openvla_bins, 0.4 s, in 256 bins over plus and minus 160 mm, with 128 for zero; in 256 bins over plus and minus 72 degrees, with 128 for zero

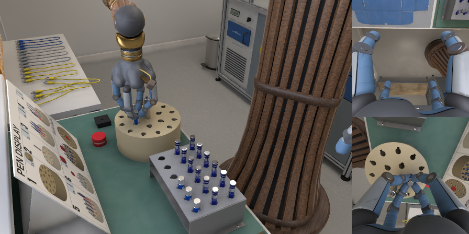R -125 -18 977, -1 83 56, -98 -13 17, 16, tips 0 -18 178, 18 0 178, 0 18 178, -17 -1 179. L 391 69 506, -1 83 56, -95 -19 26, 195, tips 0 110 179, 110 0 179, 0 -110 179, -110 0 179. Camera 1482, 1 -83 -56

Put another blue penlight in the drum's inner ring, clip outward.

129 91 102 128 128 128 28 128 127 128 130 128 128 128 130 128 125 128 128 128 128 128 128 128 128 255 128 128 128 128 128 128 128 128 128 128 128 128
